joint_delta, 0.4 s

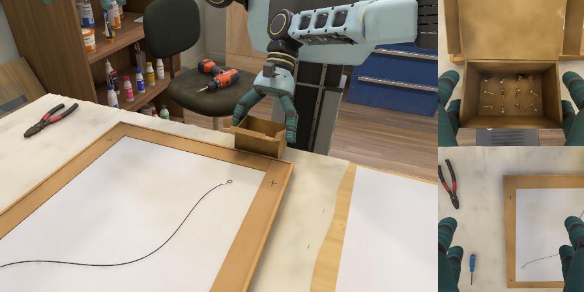R joints -13 143 18 85 -38 92 102, 450 -350 318, 0 0 -100, 0 100 0, 112, tips 19 -66 131, 19 66 131, -19 66 131, -19 -66 131. L joints 98 5 -106 129 -123 93 35, 334 -35 53, 57 -3 -82, -5 -100 0, 110, tips 19 63 131, 19 -63 131, -19 -63 131, -19 64 131. Torso joints 705. Camera 939 115 437, -76 -32 -57, -39 92 0

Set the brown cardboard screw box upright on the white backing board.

R499500500499500500500500 L495501491500490494502476t500489502i500517503m500517504r500484504
